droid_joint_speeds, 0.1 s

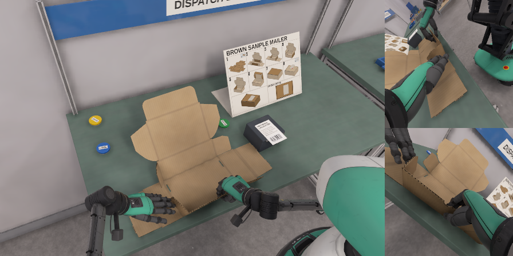R joints 15 34 -57 129 -16 -79 62, 387 -50 916, 27 2 -96, 96 6 27, 0, tips 16 41 124, 22 53 125, 4 52 124, -12 50 121, -27 50 109. L joints 53 55 -61 85 105 -76 -81, 446 225 913, 0 0 -100, 18 98 0, 29, tips 55 -104 74, 27 -143 97, 4 -153 102, -18 -145 97, -39 -120 89. Torso joints 341. Base. Camera 53 371 1834, 53 -41 -74, -55 -83 7

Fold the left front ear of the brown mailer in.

[0.00, 0.00, 0.00, 0.00, 0.00, 0.00, 0.00, 1.00, 0.000, 0.000, 0.000, 0.000, 0.000, 0.000, 0.000, 0.000, 0.000, 0.000, 0.000, 0.000, 0.000, 0.000, 0.000, 0.03, -0.10, -0.01, -0.01, -0.05, -0.01, 0.05, 0.69, 0.000, 0.000, 0.000, 0.000, 0.000, 0.000, 0.000, 0.000, 0.000, 0.000, 0.000, 0.000, 0.000, -0.013, -0.013, 0.000, 0.000, 0.000, 0.00]
